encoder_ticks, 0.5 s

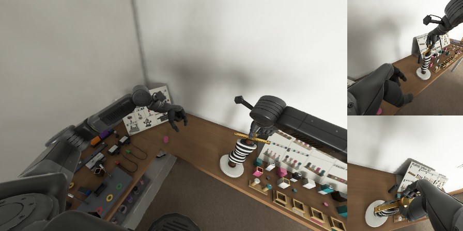R joints 82 45 -80 108 49 -105 101, 496 -242 1078, 0 1 -100, 71 -70 0, 15, tips 13 29 124, 24 60 125, 6 59 125, -10 41 57, -22 41 52. L joints 54 45 -46 110 84 -67 32, 434 83 1106, -28 -47 -84, -86 52 0, 23, tips 15 -21 125, 15 -73 126, 6 -43 74, -10 -40 66, -21 -39 60. Torso joints 396. Base. Head 15 42. Camera 74 21 1495, 72 20 -66, 26 -97 0
2981,2556,1136,3282,2611,854,3200,15,13,29,124,24,60,125,6,59,125,-10,41,57,-22,41,52,2668,2562,1529,3299,3004,1285,2406,23,15,-21,125,15,-73,126,6,-43,74,-10,-40,66,-21,-39,60,396,0,0,2048,2220,2520

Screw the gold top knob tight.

2993,2528,1122,3258,2624,806,3271,0,17,48,119,22,51,122,6,50,121,-11,42,56,-22,41,51,2665,2563,1529,3301,3004,1287,2405,23,15,-20,125,15,-72,126,6,-43,74,-10,-40,66,-21,-39,60,397,0,0,2048,2222,2520
